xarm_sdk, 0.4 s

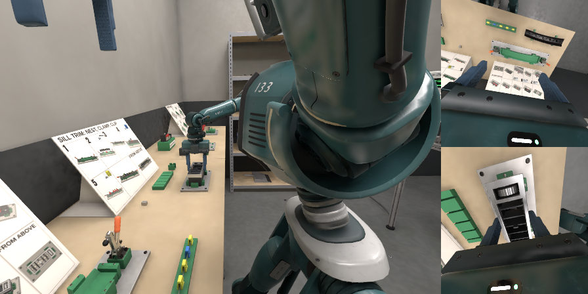R 323 -364 63, 1 0 -100, -100 0 -1, 57. L 359 211 456, 0 0 -100, 0 100 0, 110. Base. Camera 193 468 386, 3 -96 -27, -100 -2 -2
right.set_servo_cartesian([323.3, -364.1, 63.1, -179.3, 0.1, -90.0])
right.set_gripper_position(441)
left.set_servo_cartesian([359.4, 211.2, 456.1, -179.9, 0.0, -179.9])
left.set_gripper_position(850)
base.move(0.0, 0.0, 0.0)

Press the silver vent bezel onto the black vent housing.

right.set_servo_cartesian([323.5, -364.5, 60.5, -179.3, 0.2, -89.9])
right.set_gripper_position(364)
left.set_servo_cartesian([359.5, 211.1, 456.1, -179.9, 0.0, -179.9])
